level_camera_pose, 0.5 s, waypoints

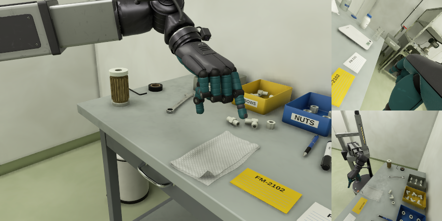R 103 205 460, 13 97 -20, 56 -24 -80, 63, tips 15 -9 122, 15 103 119, 6 37 87, -8 32 78, -18 32 71. Camera 386, 0 41 91, 100 0 0
R526551365513597480556476420063t500500500i500500500m500500500r500500500l500500500

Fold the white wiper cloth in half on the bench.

R524557392510599494566489426037t500519490i500481493l501500500
